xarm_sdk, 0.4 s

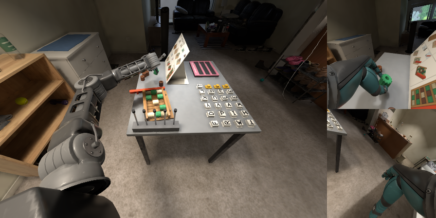R 432 -365 162, 0 0 -100, 100 0 0, 96, tips 15 -12 123, 21 106 124, 4 106 125, -13 107 122. L 496 802 110, 44 21 -87, 26 -96 -10, 16, tips 15 -26 124, 15 -68 125, 6 -45 63, -10 -43 56. Base. Head 63 49. Camera 195 70 556, 30 59 -75, 89 -45 0
right.set_servo_cartesian([432.4, -365.1, 162.3, -180.0, -0.1, 90.0])
right.set_gripper_position(850)
right.move_thumb(14.9, -12.0, 123.1)
right.move_index(21.1, 105.6, 124.2)
right.move_middle(3.9, 106.2, 125.3)
right.move_ring(-12.5, 106.7, 121.6)
left.set_servo_cartesian([495.9, 801.8, 110.2, -173.2, -28.6, 11.9])
left.set_gripper_position(138)
left.move_thumb(15.0, -26.1, 124.3)
left.move_index(15.3, -68.0, 125.1)
left.move_middle(6.5, -45.3, 62.7)
left.move_ring(-9.9, -43.0, 56.2)
base.move(0.0, 0.0, 0.0)
head.move(63.0, 48.7)

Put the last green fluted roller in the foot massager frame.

right.set_servo_cartesian([432.8, -365.2, 162.4, -180.0, 0.0, 90.0])
left.set_servo_cartesian([460.6, 738.4, 114.8, -174.0, -13.2, 4.9])
left.set_gripper_position(8)
left.move_thumb(16.0, -40.1, 120.3)
left.move_index(17.4, -54.0, 122.1)
left.move_middle(6.5, -45.3, 62.6)
left.move_ring(-9.9, -43.2, 56.6)
head.move(62.9, 48.7)
